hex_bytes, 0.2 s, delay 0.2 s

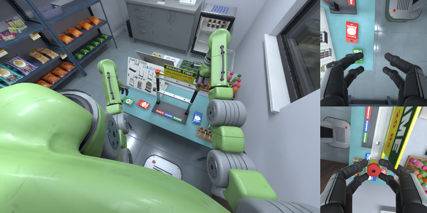R 247 495 461, 0 100 -1, 20 0 98, 22, tips 18 -19 147, 18 19 146, -18 19 146, -18 -19 146. L -275 624 456, 0 100 0, -40 0 -92, 45, tips 18 31 146, 18 -30 146, -18 -30 146, -18 30 146. Base. Camera 912, 0 86 51, 100 0 0

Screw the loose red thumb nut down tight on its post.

800800800800800800E9A80080E801800800800800800800800800800800800800800800800A46800800800800800800800800800800800800800800800
